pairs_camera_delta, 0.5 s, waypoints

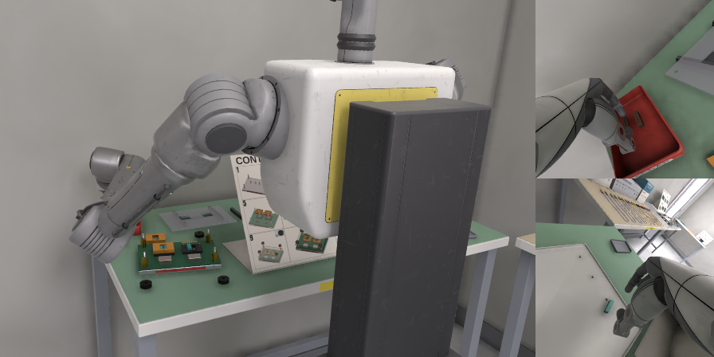R 341 52 1601, -5 95 30, 81 21 -54, 21, tips 16 25 122, 17 76 124, 7 47 80, -11 43 71. L -437 121 1459, -4 95 30, 25 30 -92, 12, tips 16 -31 123, 18 -70 124, 7 -48 68, -11 -47 60. Base. Camera 589, 4 -95 -30

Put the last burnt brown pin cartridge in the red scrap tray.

R: position x=+0 y=+2 z=+1 grip=-1 thumb thumb_x=+0 thumb_y=+1 thumb_z=+0 index index_x=+0 index_y=-1 index_z=+0 middle middle_x=+0 middle_y=+0 middle_z=+0 ring ring_x=+0 ring_y=+0 ring_z=+0 | L: position x=+0 y=+5 z=+2 rotation rx=+0.1 ry=-0.1 rz=+0.2 grip=-12 thumb thumb_x=+0 thumb_y=-7 thumb_z=-2 index index_x=+1 index_y=+6 index_z=-2 middle middle_x=+0 middle_y=+0 middle_z=+0 ring ring_x=+0 ring_y=+0 ring_z=+0 | base forward=+0 left=+0 turn_left=+0.0
